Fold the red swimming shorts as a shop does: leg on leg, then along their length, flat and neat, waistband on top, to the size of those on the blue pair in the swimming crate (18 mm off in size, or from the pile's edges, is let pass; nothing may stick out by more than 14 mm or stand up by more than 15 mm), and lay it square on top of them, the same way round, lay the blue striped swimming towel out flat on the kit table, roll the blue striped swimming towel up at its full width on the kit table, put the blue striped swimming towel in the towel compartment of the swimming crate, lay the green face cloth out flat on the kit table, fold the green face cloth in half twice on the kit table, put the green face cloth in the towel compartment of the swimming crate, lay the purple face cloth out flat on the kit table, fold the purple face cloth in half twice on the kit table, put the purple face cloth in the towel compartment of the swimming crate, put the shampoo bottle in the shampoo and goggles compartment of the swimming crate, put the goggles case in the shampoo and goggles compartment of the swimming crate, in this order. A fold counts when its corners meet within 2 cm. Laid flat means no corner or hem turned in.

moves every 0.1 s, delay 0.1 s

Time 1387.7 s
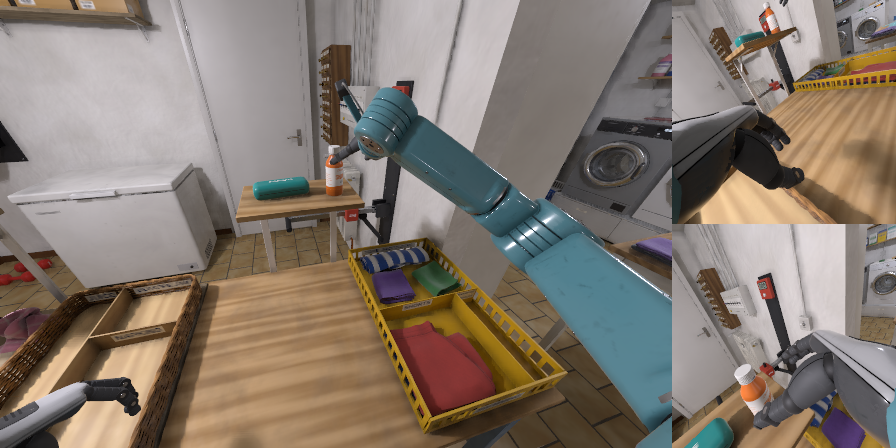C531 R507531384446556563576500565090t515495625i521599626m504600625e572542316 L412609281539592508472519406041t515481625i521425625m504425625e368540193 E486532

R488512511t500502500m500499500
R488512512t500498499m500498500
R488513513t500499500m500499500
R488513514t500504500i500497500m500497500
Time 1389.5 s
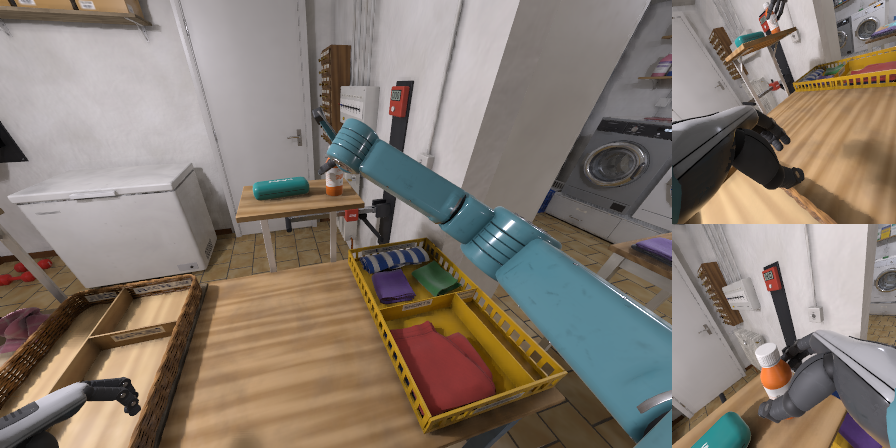C531 R498541394446556563576500565068t515506625i521589626m504590625e563546317 L412609281539592508472519406041t515481625i521425625m504425625e368540193 E486532

Rt500509500i500495500m500497500
Rt500501500i500497500m500498500
Rt500503500i500494500m500495500
Rt500502500i500496500m500495500
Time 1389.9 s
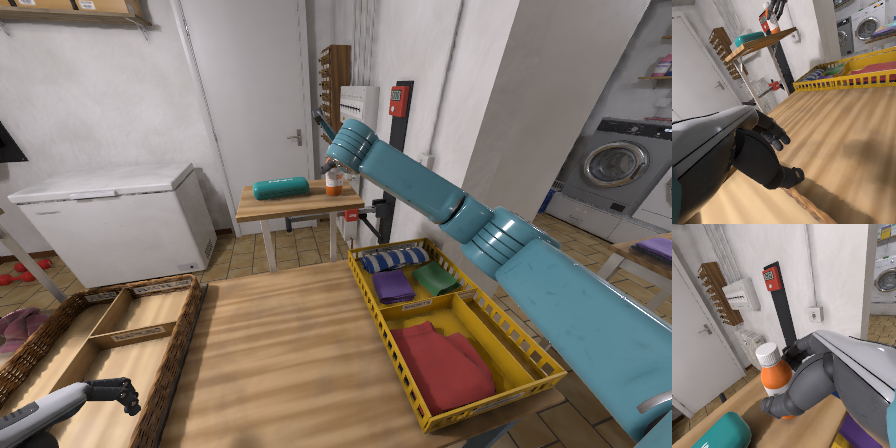C531 R498541394446556563576500565057t515512625i521583625m504584625e562546317 L412609281539592508472519406041t515481625i521425625m504425625e368540193 E486532

Rm500499500
Rt500512499i500493500m500497500
Rt500503500i500496500m500496500
Rt500504500i500499500m500495500
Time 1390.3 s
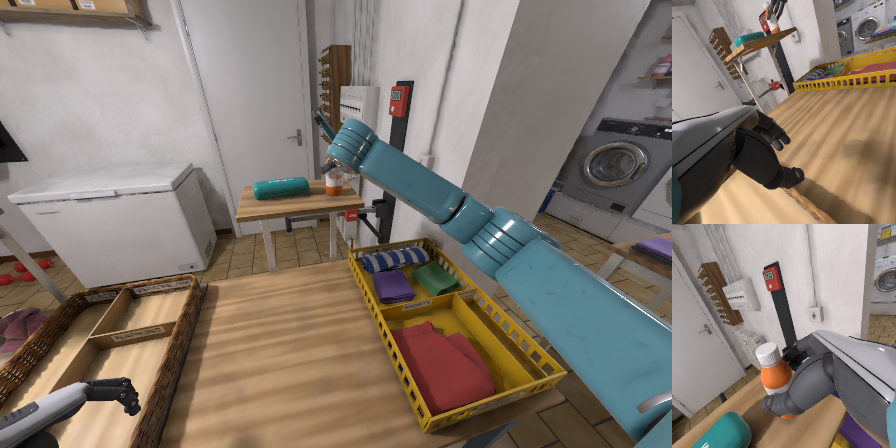C531 R498541394446556563576500565049t516516625i521579625m504581625e562546317 L412609281539592508472519406041t515481625i521425625m504425625e368540193 E486532

Rt500498500i500502500m500495500
Rm500495500
Rt500503500i500497500m500499500
Rt500512498i500492499m500497499
